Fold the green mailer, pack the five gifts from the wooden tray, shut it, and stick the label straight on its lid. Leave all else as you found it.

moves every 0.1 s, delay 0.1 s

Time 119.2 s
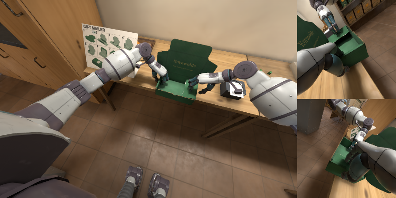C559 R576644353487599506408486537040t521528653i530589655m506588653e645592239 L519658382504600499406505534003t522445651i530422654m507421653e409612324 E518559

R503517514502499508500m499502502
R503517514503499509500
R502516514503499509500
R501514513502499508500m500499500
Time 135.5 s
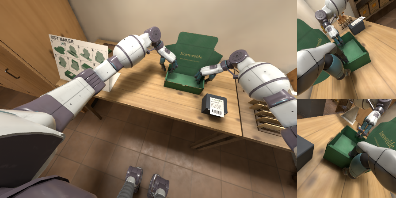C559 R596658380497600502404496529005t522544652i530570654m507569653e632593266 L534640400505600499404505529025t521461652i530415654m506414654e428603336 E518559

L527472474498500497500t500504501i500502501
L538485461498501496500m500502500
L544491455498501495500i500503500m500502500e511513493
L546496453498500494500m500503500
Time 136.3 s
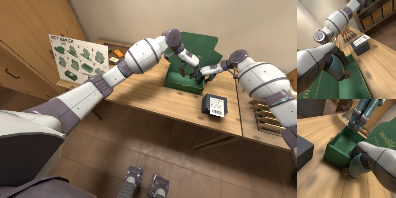C559 R596658380497600502404496529005t522544652i530570654m507569653e632593266 L566631370516599495406517529025t521465653i530419655m506419654e440611332 E518559

L546507487500500499500
L540507494
L532507499
L518504501
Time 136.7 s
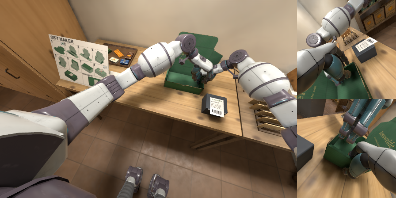C559 R596658380497600502404496529005t522544652i530570654m507570653e631593266 L582633366516599495406517529025t521465653i530419655m506419654e454611331 E518559

L507502501
hold
hold
hold
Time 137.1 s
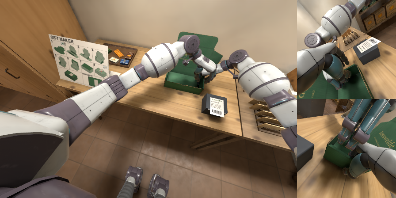C559 R596658380497600502404496529005t522544652i530570654m507569653e632593266 L584634366517598495406517529025t521465653i530419655m506419654e455611331 E518559

hold
L500499501
hold
hold
hold
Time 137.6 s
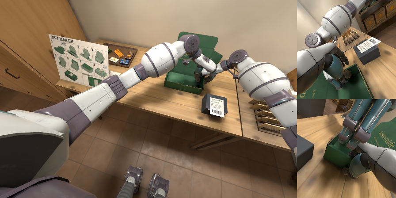C559 R596658380497600502404496529005t522544652i530570654m507569653e631593266 L584633366517598495406517529025t521465653i530419655m506419654e455611331 E518559

L499510501
L498519502500501500500
Rt501508498i500498499m500496499 L498522501
L500516501
L500514500
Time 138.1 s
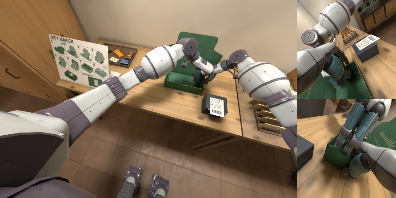C559 R596658380497600502404496529005t522544652i530570654m506570653e632593266 L584639366517598495406517530025t521465653i530419655m506419654e455613329 E518559

L499515501
L499520501
R501505501499500500500 L499524501
L499528501
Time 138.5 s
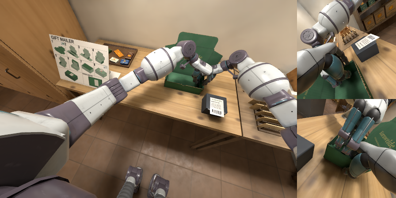C559 R597659380497600502405497529005t522545652i530571654m506570654e632593267 L584641367519598494407520530024t521465653i530421654m506419654e455615329 E518559

L498532501i500498501
L499531501
R500505501t501508498i499496499m500498500 Lm500497502
hold
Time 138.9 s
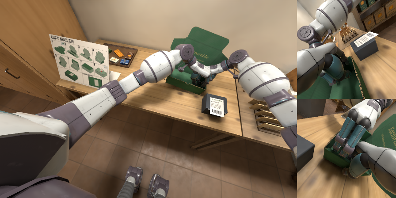C559 R597658380497600501405496529006t522542653i530569653m506568653e632593267 L584645367520598495407521530026t521465653i530419655m506417654e454617327 E518559

Lm500503501
L500511501i500501500
Rt501511496i500501500
hold
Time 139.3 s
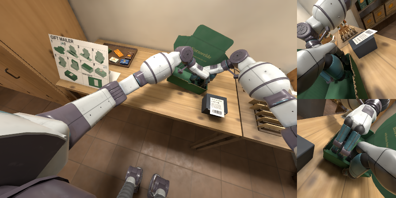C559 R596658379496600501405496529006t522541653i529567653m506568653e632592266 L583648366518598495406519529023t521464653i530419655m506422654e454617326 E518559

L502495500m500496501
L502484500
L503475500m500495502
L504472500m500495501
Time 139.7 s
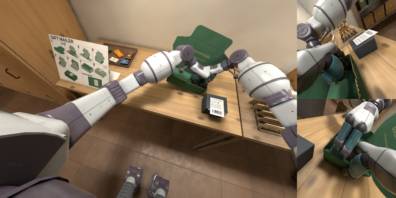C559 R596658379496600501404496529006t522541652i530567653m506568654e631592266 L583646366517598495406518529023t521465653i530420655m506422654e454616327 E518559

Ri500497500m500497499 L504483500
L503498500
L501512499m500501499e499501499
Rt501508498i500496498m500495498 L500516500m500502499
